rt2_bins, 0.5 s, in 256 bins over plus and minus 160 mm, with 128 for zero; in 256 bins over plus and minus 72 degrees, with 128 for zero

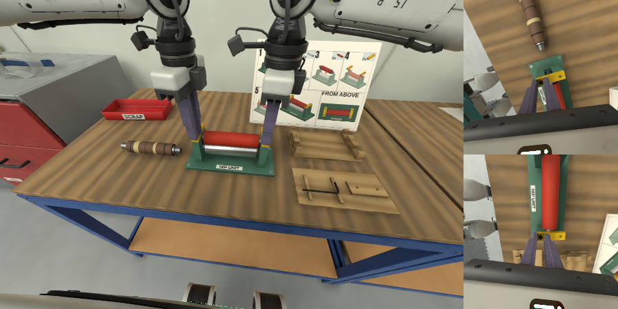R 467 -51 123, 1 0 -100, 98 -18 1, 17. L 469 138 122, 0 0 -100, 98 -17 0, 17. Base. Head 6 46. Camera 150 8 375, 69 7 -72, 10 -100 0

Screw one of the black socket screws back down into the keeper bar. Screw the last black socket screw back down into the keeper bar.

0 128 128 128 128 128 164 253 128 128 128 128 128 164 255 128 128 128 128 128
